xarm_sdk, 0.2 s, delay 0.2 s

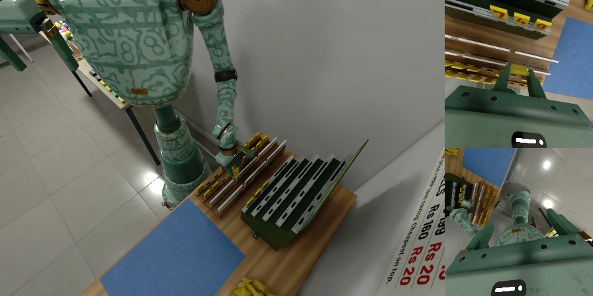R 342 -65 714, 0 0 -100, 0 -100 0, 110. L 328 351 231, 16 18 -97, 74 -67 0, 35. Base. Camera 728 337 959, -57 -4 -82, -3 100 -3
right.set_servo_cartesian([341.8, -64.7, 714.4, -180.0, 0.1, 0.0])
right.set_gripper_position(850)
left.set_servo_cartesian([328.0, 350.8, 231.3, -180.0, -13.7, 47.9])
left.set_gripper_position(268)
base.move(0.0, 0.0, 0.0)

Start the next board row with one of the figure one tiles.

right.set_servo_cartesian([341.9, -64.8, 714.4, -180.0, 0.0, 0.0])
left.set_servo_cartesian([357.3, 439.6, 266.4, -179.8, -13.8, 47.9])
left.set_gripper_position(4)
base.move(0.1, 0.0, 0.0)
